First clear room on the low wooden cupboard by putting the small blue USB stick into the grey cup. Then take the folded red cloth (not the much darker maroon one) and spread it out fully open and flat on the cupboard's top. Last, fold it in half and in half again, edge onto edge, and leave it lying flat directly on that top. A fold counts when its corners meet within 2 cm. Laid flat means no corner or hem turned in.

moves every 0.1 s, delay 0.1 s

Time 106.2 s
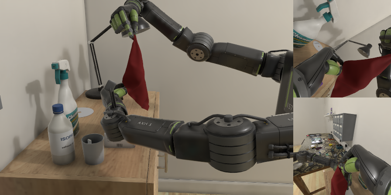C518 R491515446526575439433469433000t513541624i516552626m507545563r490543556l478542551e554530491 L483556451551483584586500448000t514461625i517448626m506456565r491460558l479460553e541558355

Lr499499499l500499499
Lm500499499
Lr500499499l500499499
Lr500498499
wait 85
R502497504501502501500 L501496498498500503500
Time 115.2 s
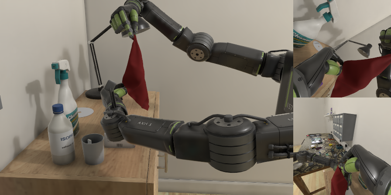C518 R491515446526575439433469433000t513541624i516552626m507545563r490543556l478542551e554530491 L483556451551483584586500448000t514461625i517448626m506455562r490457556l478458551e541558355

R502495508502505503500 L500493496497499506500
R503494512502507504500 L500491495496498507500
R503493514501508504500 L500490495495498508500
R503493517502510504500 L500489494494497510500
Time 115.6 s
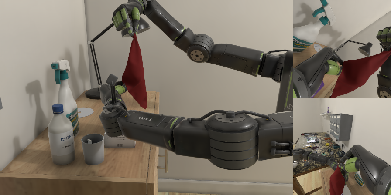C518 R491513450518577439429468438000t513541624i516552626m507545563r490543556l478542551e555531496 L483554449550491586586505450000t514461625i517448626m506455562r490457556l478458551e541555353

R502495519502511505500 L500488495494497511500
R502496520502511505500 L499488495493496512500
R501497522503512505500 L499487496493496513500
R500500522503513506500 L498487497492496513500
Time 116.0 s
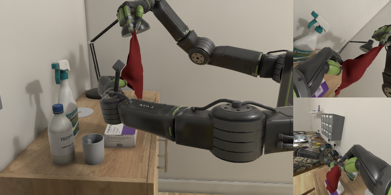C518 R490511459502580440422464449000t513541624i516552626m507545563r490543556l478542551e559535504 L482550448546508589587515454000t514461625i517448626m506455562r490457556l478458551e541549349

R500502521502512506500 L498489498492497513500
R499504521502511506500 L498489499493497513500
R497506521503512506500e513511518 L498490500493496513500
R496509520503512505500e514510518 L497490501492496513500
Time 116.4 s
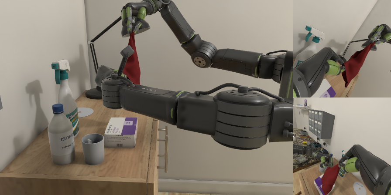C518 R488513470481582445417457465000t513541624i516552626m507545563r490543556l478542551e565542515 L480546447536529589585528456000t514461625i517448626m506455562r490457556l478458551e541540347

R497509519503511505500 L497492502492496513500e502482503
R496510519502511505500 L497492503493496514500
R495512518502511505500 L497494504493496514500
R494514518502510505500 L497496505492496513500
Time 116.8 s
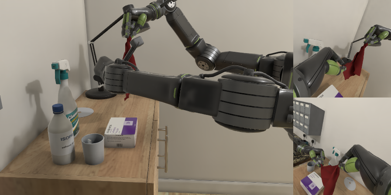C518 R486518478468581451415453476000t513541624i516552626m507545563r490543556l478542551e570545520 L478544449525544586582538457000t514461625i517449626m506455562r490457556l478458551e542535347

R493515517502510505500 L497495506492496513500
R493516516503510505500 L496496507492496513500
R493517516503509505500 L496497508492496514500
R492518516502509504500 L496499509493496514500
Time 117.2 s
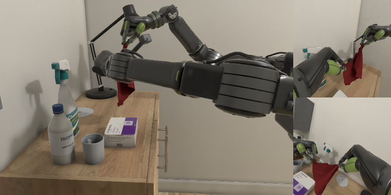C518 R482525487456580460416447487000t513541624i516552626m507545563r490543556l478542551e575551525 L475543452510558581576548456000t514461625i517449626m506455562r490457556l478458551e543530350

R492518515501509504500 L496500509493496513500
R491519515502509504500 L494502510492496513500
R491519515502508504500 L495502511492496513500
R490521515502508504500 L494504512493496513500
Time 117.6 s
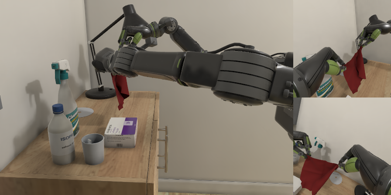C518 R477534494446578469418442497000t513541624i516552626m507545563r490543556l478542551e579557528 L472544456493567574568558454000t514461625i517449626m506455562r490457556l478458551e543526354

R490521515502507504500 L494505513493496514500
R490521514501506503500 L494507513492496514500
R490520514501506503500 L494507513492496513500
R491519514501506502500 L494508513493496512500
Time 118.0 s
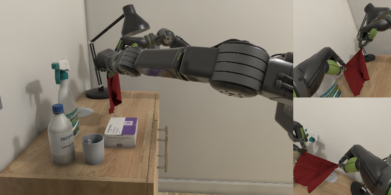C518 R472543501439576476421438504000t513541624i516552626m507545563r490543556l478542551e582562529 L468548462475572564558564451000t514461625i517449626m506455562r490457556l478458551e544525361

R492518513501505502500 L495509513494497511500
R492515511501503502500 L495508511495497510500
R493512510501502501500 L496508509495498509500
R495509509501502501500 L497506508496498507500
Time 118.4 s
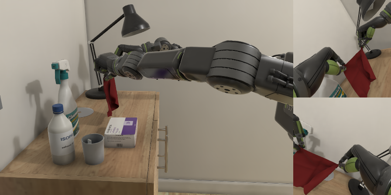C518 R468551508436574481424436508000t513541624i516552626m507545563r490543556l478542551e583566529 L465552467460573556550568447000t514461625i517449626m506455562r490457556l478458551e545525370

R496507507 L498505506497498505500
R498503504 L499502503499499503500
hold
hold
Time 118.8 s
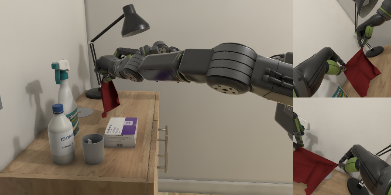C518 R466554511435574482424436509000t513541624i516552626m507545563r490543556l478542551e583567529 L463554470455572553547569445000t514461625i517449626m506455562r490457556l478458551e545527374

hold
hold
hold
R501498498
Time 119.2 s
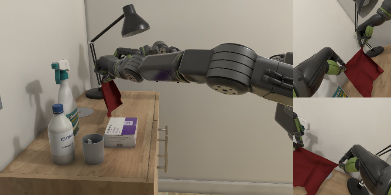C518 R466554511435574482424436509000t513541624i516552626m507545563r490543556l478542551e583567529 L463554470455572553547569445000t514461625i517449626m506455562r490457556l478458551e545527374

R501497498
hold
hold
hold
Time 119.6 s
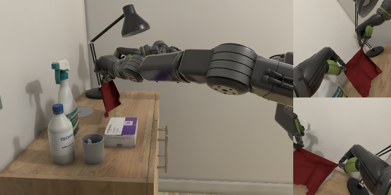C518 R466554510435574482424436509000t513541624i516552626m507545563r490543556l478542551e583567529 L463554470455572553547569445000t514461625i517449626m506455562r490457556l478458551e545527374

hold
hold
hold
hold
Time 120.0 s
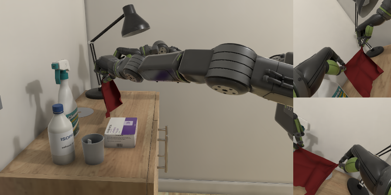C518 R466554510435574482424436509000t513541624i516552626m507545563r490543556l478542551e583567529 L463554470455572553547569445000t514461625i517449626m506455562r490457556l478458551e545527374

hold
hold
hold
hold
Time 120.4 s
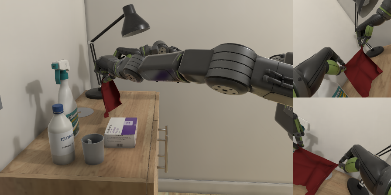C518 R466554510435574482424436509000t513541624i516552626m507545563r490543556l478542551e583567529 L463554470455572553547569445000t514461625i517449626m506455562r490457556l478458551e545527374

hold
hold
hold
hold
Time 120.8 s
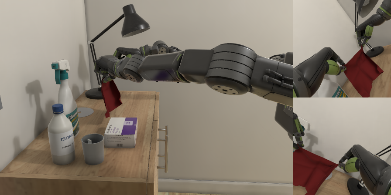C518 R466554510435574482424436509000t513541624i516552626m507545563r490543556l478542551e583567529 L463554470455572553547569445000t514461625i517449626m506455562r490457556l478458551e545527374

hold
hold
hold
hold
hold
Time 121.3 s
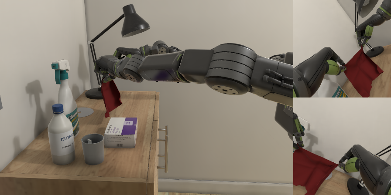C518 R466554510435574482424436509000t513541624i516552626m507545563r490543556l478542551e583567529 L463554470455572553547569445000t514461625i517449626m506455562r490457556l478458551e545527374

hold
hold
hold
hold
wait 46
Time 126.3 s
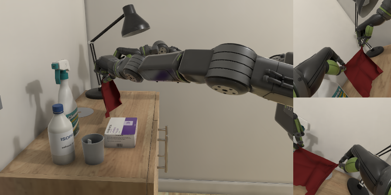C518 R466554510435574482424436509000t513541624i516552626m507545563r490543556l478542551e583567529 L463554470455572553547569445000t514461625i517449626m506455562r490457556l478458551e545527374

hold
hold
hold
hold
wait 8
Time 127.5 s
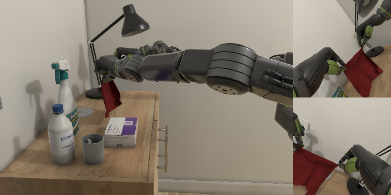C518 R466554510435574482424436509000t513541624i516552626m507545563r490543556l478542551e583567529 L463554470455572553547569445000t514461625i517449626m506455562r490457556l478458551e545527374

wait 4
R501499498506496502500 L502499499
R501500498512492503500 L502500499
R502500499515491504500
R502499498515491505500 L501500499
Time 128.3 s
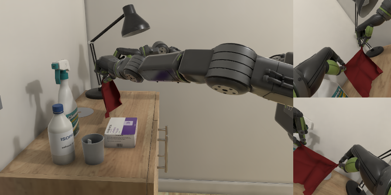C518 R466554510434574485425434499000t513541624i516552626m507545563r490543556l478542551e583567529 L463554470455572553547570445000t514461625i517449626m506455562r490457556l478458551e545527374

R502499498515491504500 L501500499
R502500498514491504500 L501500499
R502500498514491504500 L501500498
R502501498515491504500 L501500499
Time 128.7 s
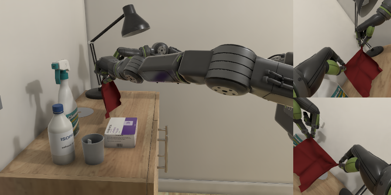C518 R466555510431572493433432471000t513541624i516552626m507545563r490543556l478542551e584565530 L463555470455572553547569445000t514461625i517449626m506455562r490457556l478458551e545528374

R502500498515491504500 L501500499
R502500498515491504500
R502500497515490504500 L501500498
R502500498514490504500e499498499
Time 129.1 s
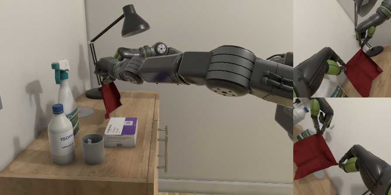C518 R467555510427569498441437450000t513541624i516552626m507545563r490543556l478542551e584565530 L463555470455572553547569445000t514461625i517449626m506455562r490457556l478458551e545528374

R502501498515491504500 L502500499
R502500499515491504500
R502500498515491504500 L501500499
R502500498515491504500
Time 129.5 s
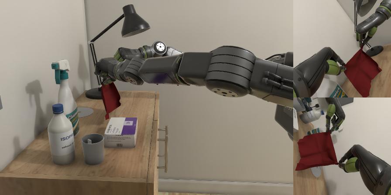C518 R467556510423564502453447429000t513541624i516552626m507545563r490543556l478542551e583565529 L463556470455572553547569445000t514461625i517449626m506455562r490457556l478458551e545528374

R502501498515491504500 L501500499
R502500499514491504500 L502500499
R502500499514491504500
R502501499515491504500
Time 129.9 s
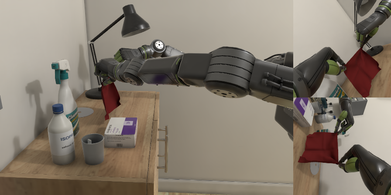C518 R467557510419558505467462414000t513541624i516552626m507545563r490543556l478542551e581564528 L463557470455572553547569445000t514461625i517449626m506455562r490457556l478458551e544529374

R502501498515491504500 L501499499
R501500499514492504500 L501500499
R501499499508495502500
R501499499503498500500
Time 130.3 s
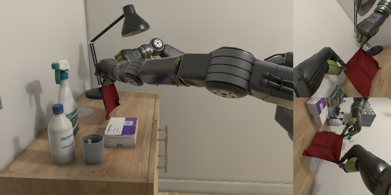C518 R467557510414551506481480404000t513541624i516552626m507545563r490543556l478542551e579564527 L463557470455572553547569445000t514461625i517449626m506455562r490457556l478458551e544529374

hold
hold
hold
hold
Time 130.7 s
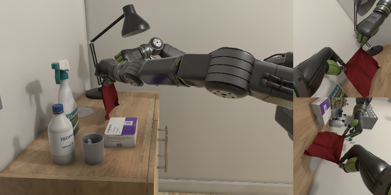C518 R467557510414551506483483403000t513541624i516552626m507545563r490543556l478542551e579563527 L463557470455572553547569445000t514461625i517449626m506455562r490457556l478458551e544529374

R501498499500500501500
hold
hold
hold
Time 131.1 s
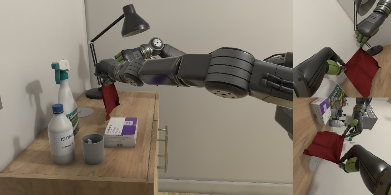C518 R467557510414551506483483403000t513541624i516552626m507545563r490543556l478542551e579563527 L463557470455572553547569445000t514461625i517449626m506455562r490457556l478458551e544529374

hold
hold
hold
hold
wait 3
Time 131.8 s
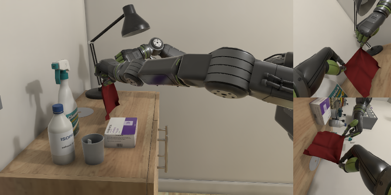C518 R467557510414551506483482403000t513541624i516552626m507545563r490543556l478542551e579563527 L463557470455572553547569445000t514461625i517449626m506455562r490457556l478458551e544529374

hold
hold
hold
hold
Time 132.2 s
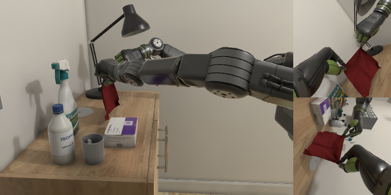C518 R467557510414551506483482403000t513541624i516552626m507545563r490543556l478542551e579563527 L463557470455572553547569445000t514461625i517449626m506455562r490457556l478458551e544529374

hold
hold
hold
hold
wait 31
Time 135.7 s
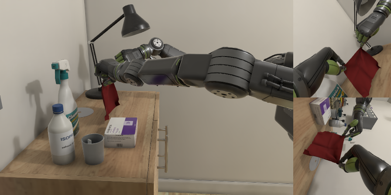C518 R467557510414551506483482403000t513541624i516552626m507545563r490543556l478542551e579563527 L463557470455572553547569445000t514461625i517449626m506455562r490457556l478458551e544529374

hold
hold
hold
hold
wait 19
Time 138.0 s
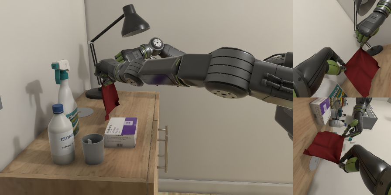C518 R467557510414551506483482403000t513541624i516552626m507545563r490543556l478542551e579563527 L463557470455572553547569445000t514461625i517449626m506455562r490457556l478458551e544529374

hold
R499498505500500501500 L499497504502497502500
R497498511501501503500 L498496510504493504500
R497499515501501505500 L498497516505490506500
R498502517501501505500 L498498517506489507500e505511525
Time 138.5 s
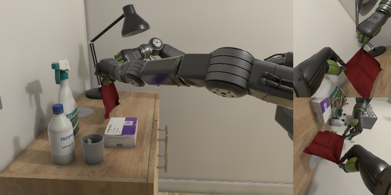C518 R466557513413548507483483403000t513541624i516552626m507545563r490543556l478542551e579564526 L462556473448568552548573451000t514461625i517449626m506455562r490457556l478458551e546529380

R500506516501501504500 L502504516505491505500e503518519
R504510513 L505511512503494502500e502518514
R510516508 L510515507500498500500e499515505
R515518504 L514519502498502498500e496512496
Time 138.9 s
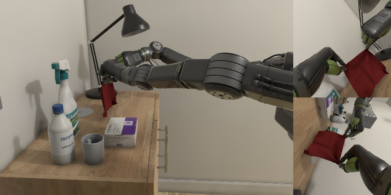C518 R466560519411544508483482403000t513541624i516552626m507545563r490543556l478542551e580566527 L462559479439562549548578461000t514461625i517449626m506455562r490457556l478458551e547534385

R516519499500500499500 L516520498497503497500e495509490
R516518496500499497500 L517519495497504498500e494508487
R516517493499499497500 L516517492496504498500e494507484
R517516491499499497500 L516516491496504498500e495506483
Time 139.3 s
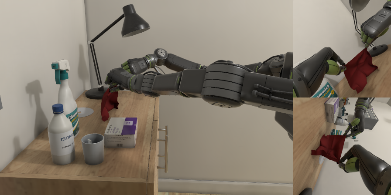C518 R472569520411546508483483403000t512541624i516552626m507545563r490543556l478542551e587570530 L468568480443566549549575456000t514461625i517449626m506455562r490457556l478458551e545538380

R517514490499500496500 L516513490496504497500e495505484
R517513490499500496500 L517512489496504497500e496502483
R517513490500499497500 L517512489496504498500e496504485
R518512490500499497500 L517511490496504499500e497503486
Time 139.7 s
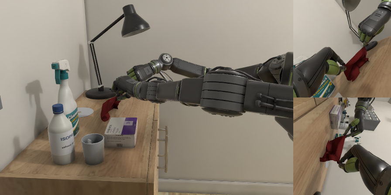C518 R479576516414551507482482403000t512541624i516552626m507545563r490543556l478542551e595573534 L475575476449571548549570449000t514461625i517449626m506455562r490457556l478458551e542540372

R518514490499499496500 L517512490495504498500e498501487
R518513492499499497500 L517512491495504498500e499497490
R519514493499499496500 L518513492495504499500e500494492
R520513494499499496500 L519512492495504499500
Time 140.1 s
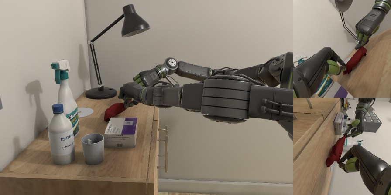C518 R487583513416554505482482403000t512541624i516552626m507545563r490543556l478542551e602574537 L483581472453576545548565441000t514461625i517449626m506455562r490457556l478458551e541540366

R520513494500499497500 L519512493496504499500
R520513494500499497500e518493507 L519512493496504499500
R520512495500500496500e517491507 L519513494496503499500
R520511496501500497500 L519512494497503499500
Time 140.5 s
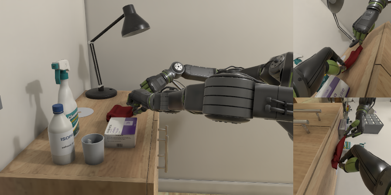C518 R496589510419559504483483403000t512541624i516552626m507545563r490543556l478542551e610572540 L491587469456579543545560434000t514461625i517449626m506455562r490457556l478458551e541539362

R519510496501499497500 L519512495497503499500
R516509496501499497500 L516510495497502499500
R513507497 L513508496
R510505498501500499500 L510505497499501500500
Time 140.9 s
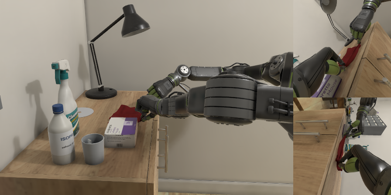C518 R504594509422563504482485403000t512541624i516552626m507545563r490543556l478542551e617569542 L499592467459582541543557430000t514461625i517449626m506455562r490457556l478458551e541539360

R506502498 L506502498
hold
L501499500
hold
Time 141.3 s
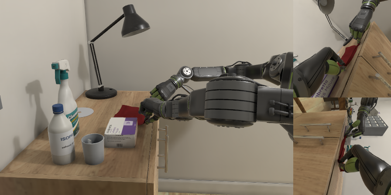C518 R506596509423563505482486403000t512541624i516552626m507545563r490543556l478542551e619567543 L501594466459582540543556429000t514461625i517449626m506455562r490457556l478458551e541540359

hold
hold
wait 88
R501497499504494500500
R500494500509489500500
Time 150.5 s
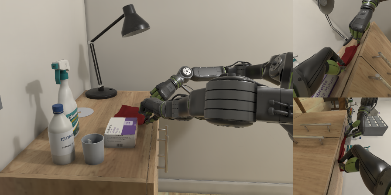C518 R506596509423563504483487402000t512541624i516552626m507545563r490543556l478542551e619567543 L501594467459582540543556429000t514461625i517449626m506455562r490457556l478458551e541540360

R499493500510487500500
R500494499510487500500
R500494499510487500500
R500493500511487501500
